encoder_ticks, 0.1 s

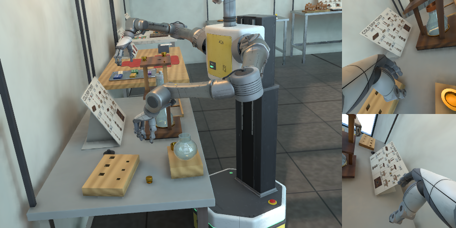R joints -34 87 49 124 99 -66 2, 439 -525 314, 0 1 -100, 92 39 1, 89, tips 10 -1 133, 26 104 135, 7 104 135, -11 44 71. L joints 61 61 -68 110 87 -46 -14, 614 160 115, 0 1 -100, -33 94 1, 40, tips 14 -23 134, 26 -79 135, 7 -79 135, -11 -44 72. Torso joints 654. Base. Camera 1095 1431 727, -40 -85 -35, -89 45 -7
1658,3041,2609,3462,3173,1294,2067,89,10,-1,133,26,104,135,7,104,135,-11,44,71,2739,2746,1270,3304,3040,1526,1892,40,14,-23,134,26,-79,135,7,-79,135,-11,-44,72,654,0,0,2048

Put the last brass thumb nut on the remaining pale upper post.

1659,3044,2609,3465,3171,1294,2072,89,10,-1,133,26,104,135,7,104,135,-11,44,71,2737,2747,1272,3301,3045,1527,1885,40,14,-22,134,26,-78,135,6,-78,135,-11,-43,71,654,18,38,2049
